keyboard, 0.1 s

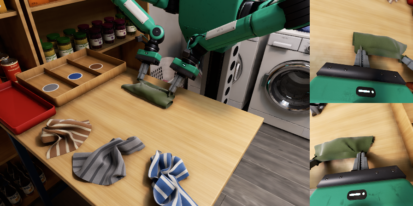R -68 512 927, -36 74 -57, -80 8 60, 2. L 70 510 814, -51 75 -43, -74 -12 66, 2. Base. Camera 551, 0 58 81, 100 1 0

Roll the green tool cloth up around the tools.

R> a1 f3 z2 L> f3
